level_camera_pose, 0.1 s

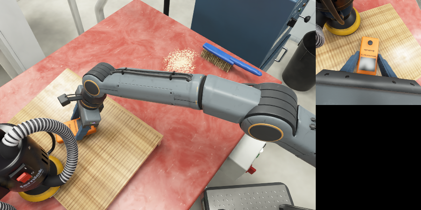R -260 771 384, -44 89 -8, -32 -7 94, 66. Camera 1732, 2 85 53, 100 -3 0
R435693346456589492468493594066

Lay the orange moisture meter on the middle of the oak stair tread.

R435693346456590492468493594085
